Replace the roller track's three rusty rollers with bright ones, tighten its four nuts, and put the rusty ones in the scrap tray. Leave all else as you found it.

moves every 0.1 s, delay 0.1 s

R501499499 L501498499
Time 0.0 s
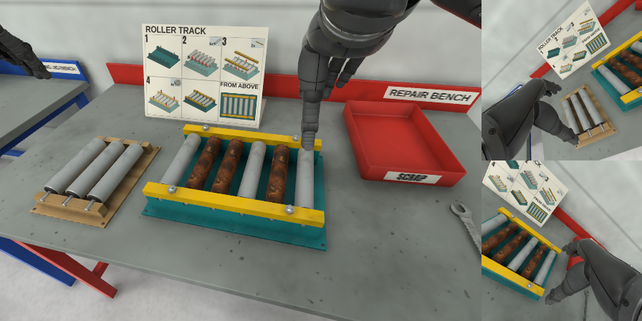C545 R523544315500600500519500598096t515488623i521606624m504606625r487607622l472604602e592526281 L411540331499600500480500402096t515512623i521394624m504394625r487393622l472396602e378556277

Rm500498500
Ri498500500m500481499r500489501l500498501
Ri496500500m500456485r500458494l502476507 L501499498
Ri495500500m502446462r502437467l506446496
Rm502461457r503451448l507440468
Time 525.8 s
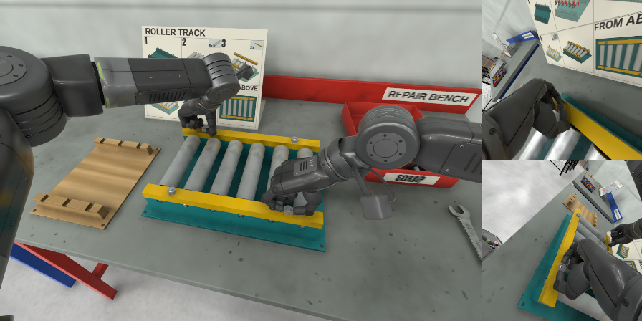C545 R523598310499600499403499522006t517532607i518562608m507543574r490540566l479539560e614543269 L473598376500600500573500432006t518469607i518439608m507457574r490460566l479461560e430533311

Rt500501498i501495498m500500499r500500499l500500499 Lt500498498i501507497m500500498r500499498l500500498
Rt500503498i501493497m500500497r500500497l501500497 Lt500496497i501509496m500500497r500500497l501500497
R500499499500502500500t501505498 L500498499500502500500i501507497m500500497r500500497
R501498499500513500500t501505498i501493497m500500497r500500497l501500497 L500498498500513500500t501495498i501507497m500500497r500500497l501499497
R502498499501525500500t501505498m500500497r500500497 L500498499500525500500m500500497r500500497
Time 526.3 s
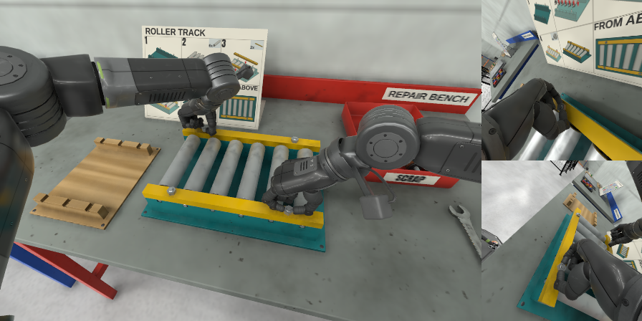C545 R523598310499600499403500522005t517532606i518560608m507543572r490540564l479539558e614543269 L473598376500600500573500431005t517468606i518441608m507457571r490460564l479461557e430533311

R501498498501531500500m500500497l500500498 L499498499500531500500m500500497r500500497l500500498e474499492
R501498498500532500500m500500497r500500497l500500498 L499498499500532500500m500500497r500500497l500500498
R501499498500532500500m500500497l500500498 L500498499500532499500
R501499498500533500500m500500497r500501497l500501498 L500499500500532499500m500500497r500499497l500499498
R500499498500533500500 L500499500500532500500e478505491
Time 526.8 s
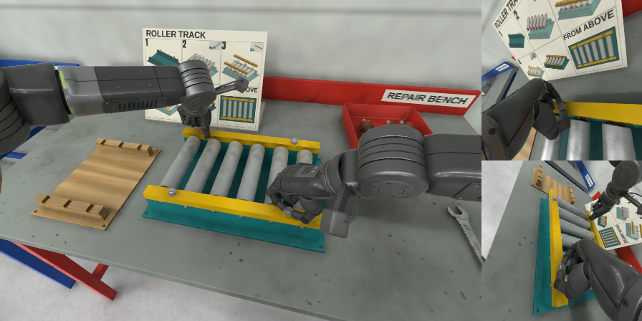C545 R523598310500600500427500568004t518533606i518560608m507543567r490540559l479539554e614535268 L473598376499600499529499404004t519467606i518440608m507456566r490460559l479460554e416534308

R500499498500532500500t500505498m500501498r500501498l500501498 L500499500501532500500
R501499498500532500500 L500499500501533499500t499495498m500499498r500499499l500499499
R501499498500532500500 L500499500500532499500
R500499498500532500500m500501499r500501499l500501499 L500499500500532500500
R500499498500532500500e472493519 L500499500500532500500m500499500r499499499l500500499e493509497
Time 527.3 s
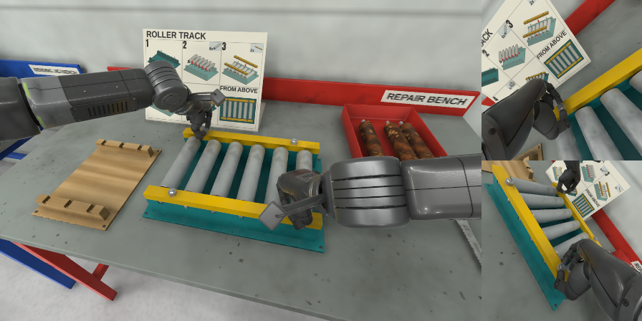C545 R523599310499600500476500597005t518533606i518560608m507544564r490541557l479541551e607534274 L473599377500600500471500404005t518467606i518440608m507456563r490458557l478458552e406539304

R500499498500532500500 L500499500500532500500
R500499498500533499500r499502499 L500499500500532500500
R500499499500533499500 L500499500500532500500
R500499499500532500500e471498514 L500499500500532499500
R500499499500532500500 L500499499500532499500
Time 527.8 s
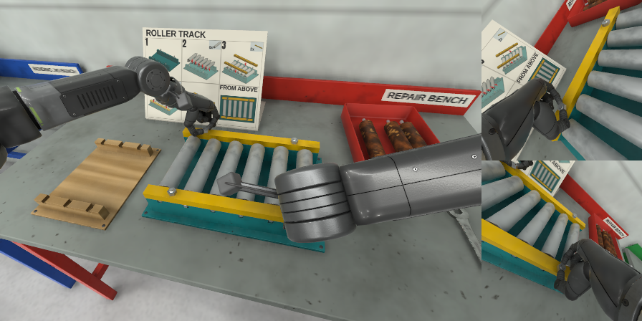C545 R523598310500600500528500596005t517533606i518560608m507545563r490543556l478542551e592531283 L473598378499600500427500431005t518467606i518440608m507455563r489458556l478458551e405545304

R500499499499530500500 L500499499500530500500
R500499500499519500500 L500499499499520500500
Le508500503
R501499500500501500500
hold
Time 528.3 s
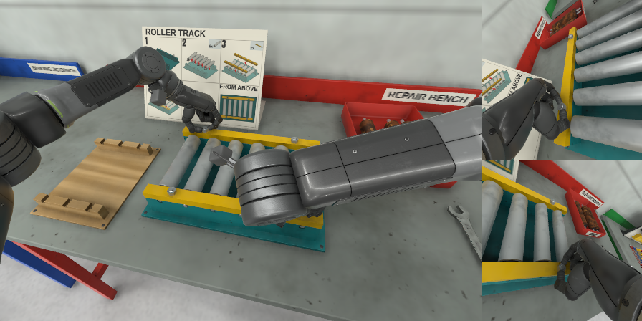C545 R523598310500600500568500574005t517533606i518560608m507545563r489543556l478542550e582532287 L473598378500600501404501471005t518467606i518440608m507455563r489458556l478458551e411550307

hold
Rt501504498i501495498 Lt499497498i501506497
Rt500501499i500498499 Lt500499499i501502499
Rt500499500i500501500 Lt500501500i500499500
R500499500t500498500i500501500 Lt500502500i500499500
Rt500498500i500502500 Lt500503500i500499499
Rt500497500i500502499 Lt500503500i500498499
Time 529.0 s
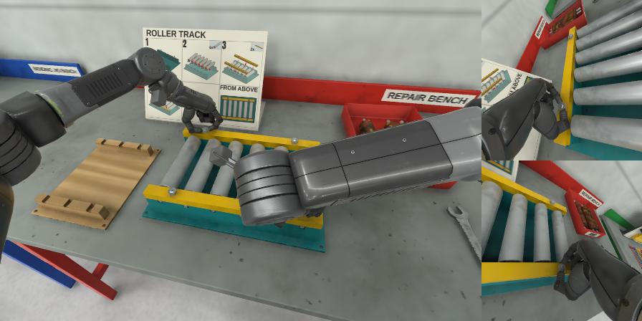C545 R523598310500600500568500573007t516531607i518561608m507545563r489543556l478542550e582532287 L473598379500600501404500471007t518468606i518438609m507455563r489458556l478458551e411550307

R501499499t500494501i499506499m500499502r500499501l500499501 Lt499505500i499494499m500501502r500501501l500501501
Rt500492501i499507500m500499505l501497503 Lt499506501i499491500m500501505r501503503
Rt500496499m500498507r500498506l500499504 Lt499504500i499494500m500500506r500501506l500501504
Rt500499499m500499507r500499504l501499503 Lm500500506r500501505
R501499499500498500500i500501500m500500505r500498506l501500505 L501499498500497500500i500501500m500500505l501501506
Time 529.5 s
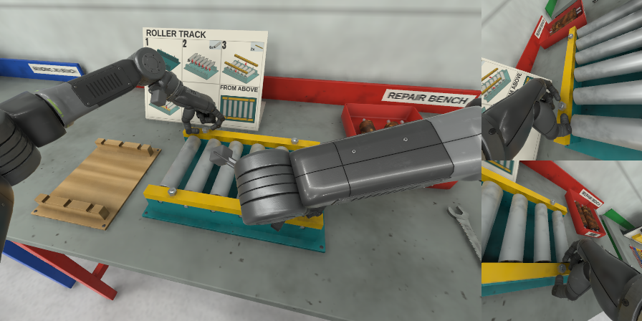C545 R523598310500600500568500573018t517523607i517569608m507543569r490541560l478540554e582532287 L473598378500600500404500471019t517476607i517429608m507455569r490460560l478460554e411550307

R501499499500484500500t500501500m500500503r500499505 L500499499500483501500m500501504r500500502l501501504
R501499499500468500500l500500504e526497489 L500498498500469501500r500500502l501501504
R502499499500461500500m500500501r500500502l500500502 L500498498501461500500m500500502r500500502
R502499500500461501500 L501498497501460500500r500500502e491478492
R501499500500462501500 L501498498500461500500r500500502
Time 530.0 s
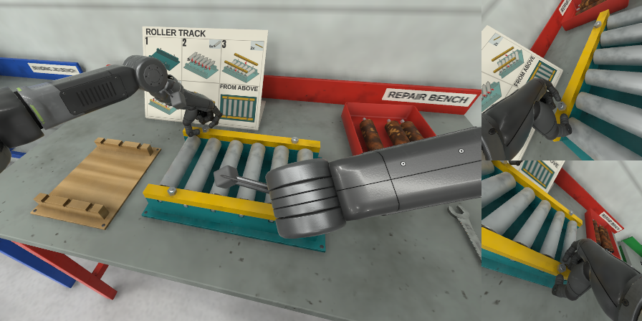C545 R523598310500600500530500595018t517524606i517570608m507543574r490540565l479539559e591531283 L472598378499600500426500433018t517476606i517431608m507456574r490460564l479461559e405545304

R501499500501461501500e534505479 L501498498500462499500
R500499500501461501500 L501499498500462499500
R500498500500460500500 L500498498500460500500e517484506
R500498500500460500500 L501496499500459500500
R500498500500459501500 L501496498500458500500
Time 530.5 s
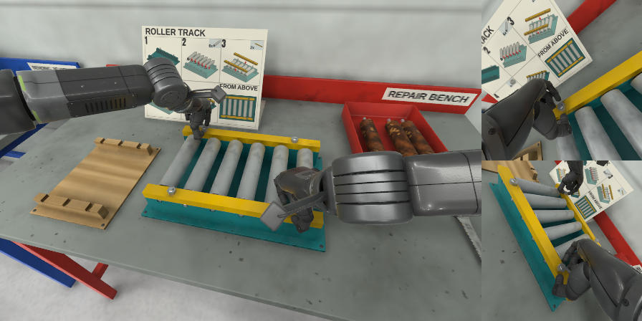C545 R523598310501600500460501592018t517524606i517570608m507543574r490540566l479539559e608533273 L472598377500600500487500401018t517476606i517431608m507456574r490460566l479461560e407536303

R500500500500460501500 L501499498500459501500e532493513
R500499501500462501500 L501498499500460501500
R500499500500462501500 L501498499500461500500
R499498500500462501500e502528504 L501499498499462500500e536499511
R499498499500468501500 L502499497499468500500
